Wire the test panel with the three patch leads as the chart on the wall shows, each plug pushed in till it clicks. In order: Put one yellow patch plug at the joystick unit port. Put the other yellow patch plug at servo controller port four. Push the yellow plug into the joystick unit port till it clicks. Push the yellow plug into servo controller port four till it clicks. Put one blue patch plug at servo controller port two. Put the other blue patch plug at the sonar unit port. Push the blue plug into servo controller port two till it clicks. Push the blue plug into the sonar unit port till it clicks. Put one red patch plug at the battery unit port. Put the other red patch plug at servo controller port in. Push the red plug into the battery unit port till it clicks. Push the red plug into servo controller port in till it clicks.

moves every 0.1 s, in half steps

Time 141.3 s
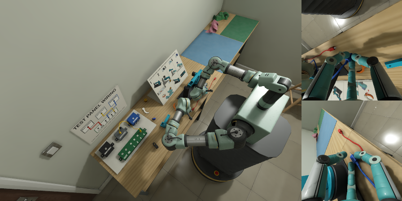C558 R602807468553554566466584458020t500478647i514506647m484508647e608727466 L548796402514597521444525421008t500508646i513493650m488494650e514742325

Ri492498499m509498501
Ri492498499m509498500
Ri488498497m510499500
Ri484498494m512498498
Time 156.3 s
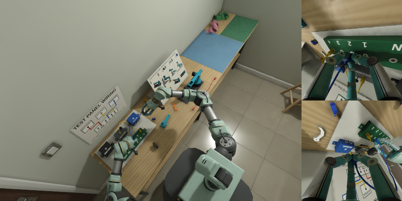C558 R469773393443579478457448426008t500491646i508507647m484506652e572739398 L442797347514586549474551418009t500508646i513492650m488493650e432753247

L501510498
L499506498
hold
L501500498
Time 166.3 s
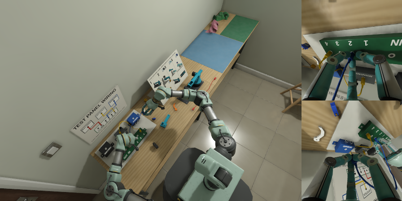C558 R469773394443579478457448426008t500491646i507507647m484506652e572739398 L443796348509594532473534410015t500521647i512495650m488496650e433744258

L499488496i500499500m501500500
L499486496t500502500i501499500m499499500
R499498498 L501484496t500503500i502498499m498498499
R493500498500504500500 L500486492t500505500i502498499m497498499
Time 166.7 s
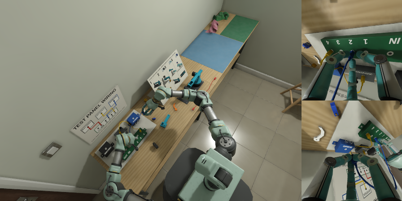C558 R469773394443579478457448426008t500491646i507507647m484506652e572739398 L443794348509594533473534410020t500523647i515494650m487495650e433743258

R485502498501510502500 L498484486t500508500i508495498m492494499
R472506496501520502500 L495482476t500515500i515490498m484490498
R461506495501528502500 L493478469t500519500i518488498m482488498
R455506495501532502500 L490474466500502500500t500512500i512491498m487491498
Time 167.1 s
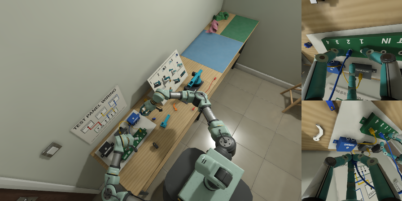C558 R463775394440579486448448432008t500491646i507507647m484506652e569741397 L442791344509594533473534410056t500541647i530484648m471484647e431741255

R453506496501532502500 L486472467500506500500t500503500
R453508496501532502500 L481472472501514498500t500496500
R455508495500532500500 L476474476501520498500t500495500m500499500
R455508497500532500500 L471474482502524499500
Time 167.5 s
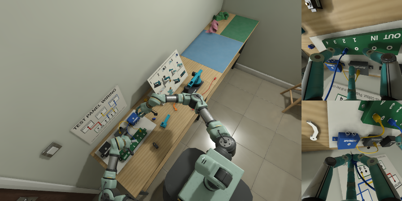C558 R455777394438578498436447444008t500491646i507507647m484506652e562743395 L438787340513594532465535413060t500539647i533481647m467481647e429738250

R455506497501532502500 L468474485502528499500
R455508497501532502500 L467474489502528499500
R455510497501532502500 L467474495502528499500
R460516498501528502500 L468476504502528499500
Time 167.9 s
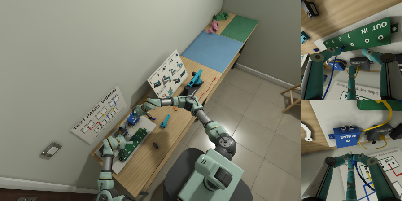C558 R446779394438578510427447458008t500491646i507507647m484506652e554744392 L432782338519593531451536421060t500538647i533481647m468481647e428734249

R468522497501524502500e458508479 L470478511502530499500i499500500
R480532498502516499500 L469480514502530499500
R492538500 L469484516500528500500
R500538500 L474486512500522500500
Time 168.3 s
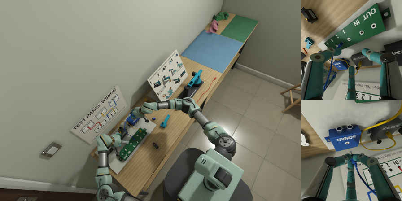C558 R442785394439578516423447464008t500491646i507507647m484506652e549746389 L426779341525593527438537431059t500538647i532481647m468481647e429730255

R502528499 L482488510500518500500
R502512499 L490490503
L496494501
R501498498
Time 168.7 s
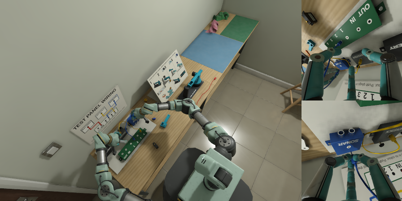C558 R442788394439578516423447464008t500491646i507507647m484506652e549748388 L424778342526593526434537435059t500538647i532481647m468481647e431728259

hold
hold
R504502499
R506508500
R508512500
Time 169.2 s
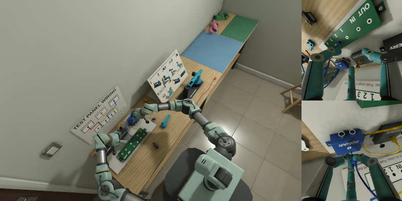C558 R443789394439578516423447464008t500491646i507507647m484506652e549749388 L424778342526593526434537435059t500538647i532481647m468481647e431728259

R506512498
R504508499
hold
hold
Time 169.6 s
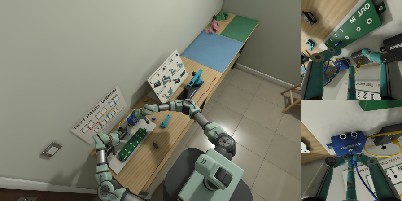C558 R443791395439578516423447464008t500491646i507507647m484506652e550750388 L424778342526593526434537435059t500538647i532481647m468481647e431728259

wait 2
R501500498
R501504498
R502508499
R504508499
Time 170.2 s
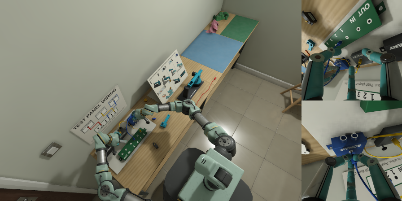C558 R443793395439578516423447464008t500491646i507507647m484506652e550751388 L424778342526593526434537435059t500538647i532481647m468481647e431728259

R504508499
hold
hold
R501502498
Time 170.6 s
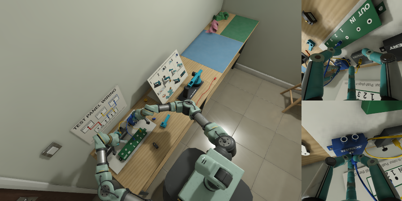C558 R443793395439578516423447464009t500491646i506508647m483507653e550752388 L424778342526593526434537435059t500538647i532481647m468481647e431728259

hold
hold
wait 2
R502502499
R502504499
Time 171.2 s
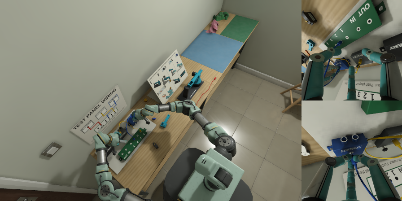C558 R443793394439578516423447464009t500491646i506508647m483507653e550752388 L424778342526593526434537435059t500538647i532481647m468481647e431728259

hold
R501504498
hold
R501500498
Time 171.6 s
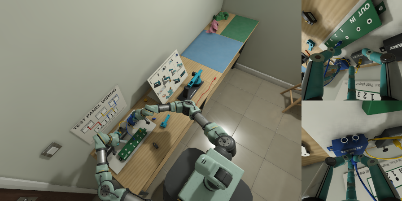C558 R443794395439578516423447464009t500491646i506509647m483507653e550752388 L424778342526593526434537435059t500538647i532481647m468481647e431728259

hold
Ri501496500m512497496
R502498499494498495500i500499500m504499499
R500496500491496490500t500499500i500501500m499500500
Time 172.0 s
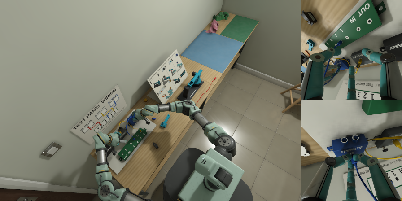C558 R443794395439578515423447464009t500491646i508507647m483507652e550752388 L424778342526593526434537435059t500538647i532481647m468481647e431728259

R500492500488494487500t500497500i500503499m497501500
R498488501490494488500t500496500i502503499m497502499
R498484501488494487500t500495500i503503500m497503499
R497480503487492483500t500489500i510504500m493506496
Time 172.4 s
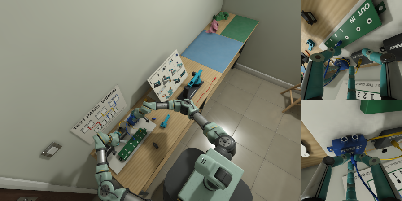C558 R443793395445583508420451465016t500487646i510510646m480508652e546748387 L424779342526593526434537435059t500538647i532481647m468481647e431728259

R497480503483492480500i509502500m497504496
R495478504483490478500i507500500m500502496
R495480504481490479500m503500498
R495480504482490481500
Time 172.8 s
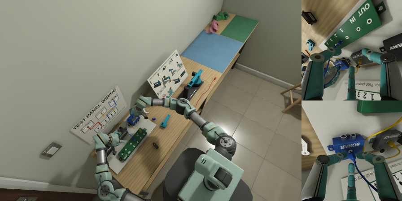C558 R442790396457590495416458465029t500478646i518511646m479512647e537740384 L424778342526593526434537435059t500538647i532481647m468481647e431728259

R496482501485494484500
R499484498490496486500
R501488498
hold
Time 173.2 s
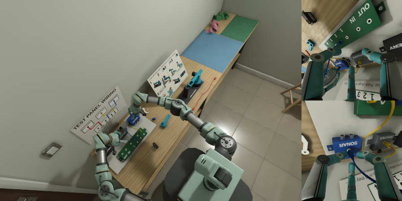C558 R441788396465593487414463466029t500478646i519511646m480511647e529734379 L424778342526593526434537435059t500538647i532481647m468481647e431728259

Rm501500499
hold
Rm501500500
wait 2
R505498496
hold
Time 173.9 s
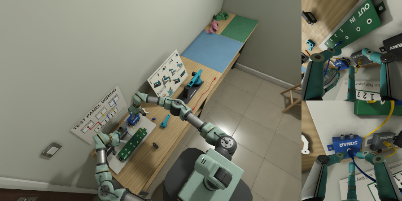C558 R441788396465593487414463466028t500478646i519511646m481511647e529734379 L424778342526593526434537435059t500538647i532481647m468481647e431728259

hold
hold
R506498498
R504500499
hold
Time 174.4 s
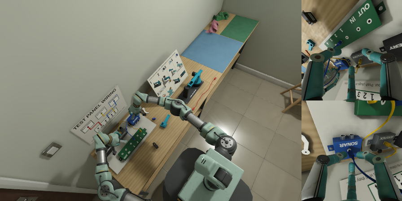C558 R442788396465593487414463466028t500478646i519511646m481511647e529734379 L424778342526593526434537435059t500538647i532481647m468481647e431728259

hold
hold
Ri492495500m508495500
Ri493495501m507495501
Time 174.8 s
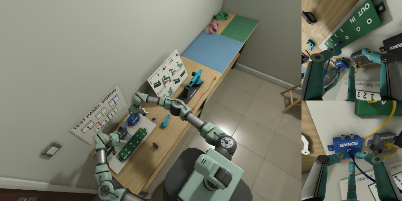C558 R441788396465593487414463466023t500478646i515509647m484509647e529735379 L424778342526593526434537435059t500538647i532481647m468481647e431728259

Ri493495501m507495501
Ri493496499m507496499
Rm506497499
hold
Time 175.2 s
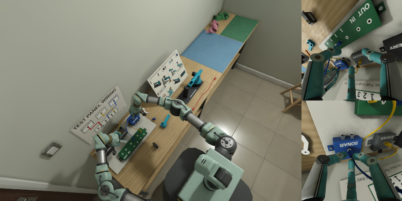C558 R441788396465593487414463466013t500478646i510505647m490505648e529735379 L424778342526593526434537435059t500538647i532481647m468481647e431728259

Ri495498499m505498498
Ri492497498m507497497
Ri490496497m509497496
Ri489496496m512496495
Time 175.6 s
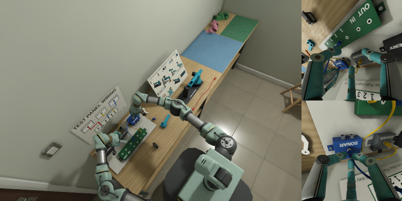C558 R441788396465593487414463466011t500478646i508503648m491504648e529734379 L424778342526593526434537435059t500538647i532481647m468481647e431728259

Ri488497494m514497493
Ri488498493m516498492
hold
hold
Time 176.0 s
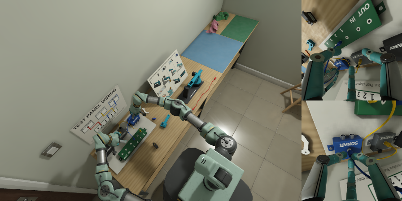C558 R441788396465593487414463466010t500478646i509503647m492503647e529734379 L424778342526593526434537435059t500538647i532481647m468481647e431728259

hold
R505500496
R503504497
R506508498
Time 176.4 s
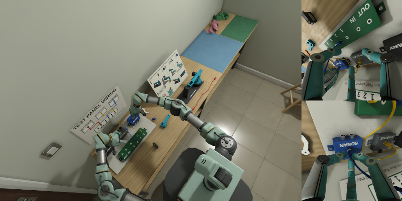C558 R441789396465593487414463466010t500478646i509503647m492503647e529735379 L424778342526593526434537435059t500538647i532481647m468481647e431728259

R506512498
R506516498
R506520498i496501499m501501500
R506524498i494502498m502501499
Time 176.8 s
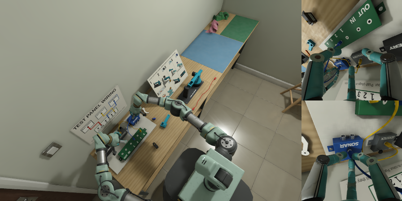C558 R442790396465593487414462466012t500478646i509505647m491505647e529735379 L424778342526593526434537435059t500538647i532481647m468481647e431728259

R506526498i493501498
R506524498i491499497m506497497
R506524498i490496496m509495496
R506526498499500498500i489493495m512492495
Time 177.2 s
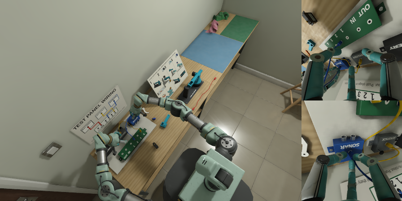C558 R442791396464592487414461465014t500478646i508507647m490507648e529736379 L424778341526593526434537435059t500538647i532481647m468481647e431728259

R504530499
L500500500
Ri497496498m506496497
Ri496495497m508495496
Ri494493496m510494494
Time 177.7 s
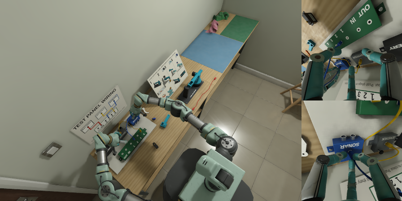C558 R441791396463592487415461465014t500478646i510506647m491506647e529737379 L424778341526593526434537435059t500538647i532481647m468481647e431728259

Ri492491495m512492493
R508528498i490490495m513491493
R510522497i491490496m512491493
R510516497
R510510499
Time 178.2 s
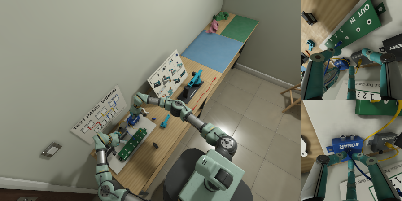C558 R441791396463592486415461465012t500478646i509504647m490504647e529737379 L424778341526593526434537435059t500538647i532481647m468481647e431728259

R508504500
R510504499
Ri497501498m505502499
Ri495503497m506504499
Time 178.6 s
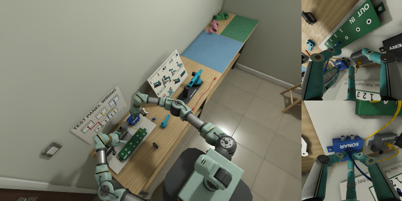C558 R441790396464592487414462466012t500478646i509504648m491504647e530736379 L423779341526593526434537435059t500538647i532481647m468481647e431728259

Ri493504496m508505498
Ri491501495m510503497
Ri489498495m511500497
Rt500502500i505501499m495501498
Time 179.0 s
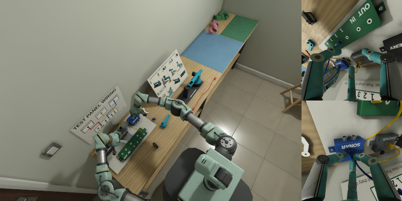C558 R442791396465593487414462466014t500478646i509508647m492508648e530736380 L424778342526593526434537435059t500538647i532481647m468481647e431728259

Ri511503499m488503498
Rt500501500i512504499m486504498
Ri507503500m491503499
R503496497i501501501m498501501
